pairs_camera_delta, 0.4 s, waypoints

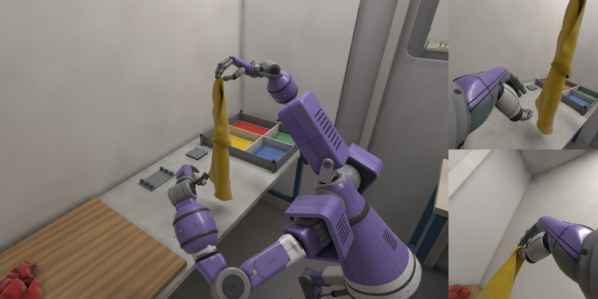R -14 -272 1055, -78 62 -7, -51 -70 -50, 0, tips 14 43 122, 22 57 125, 4 54 124, -13 52 122. L -93 105 1051, 44 25 86, 60 63 -49, 39, tips 15 -20 124, 21 -74 125, 4 -74 125, -13 -75 122. Base. Camera 1760, -2 -85 -52

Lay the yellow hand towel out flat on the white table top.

R: position x=+5 y=+0 z=+2 rotation rx=-0.1 ry=-3.7 rz=-2.3 thumb thumb_x=+2 thumb_y=+13 thumb_z=-6 index index_x=-1 index_y=-11 index_z=-4 middle middle_x=+0 middle_y=-2 middle_z=-1 ring ring_x=+0 ring_y=+0 ring_z=+0 | L: position x=-9 y=-23 z=+3 rotation rx=+4.4 ry=+9.6 rz=-11.8 grip=-1 thumb thumb_x=+0 thumb_y=-1 thumb_z=+0 index index_x=+0 index_y=+1 index_z=+0 middle middle_x=+0 middle_y=+1 middle_z=+0 ring ring_x=+0 ring_y=+1 ring_z=+0 | base forward=+0 left=+0 turn_left=+0.0
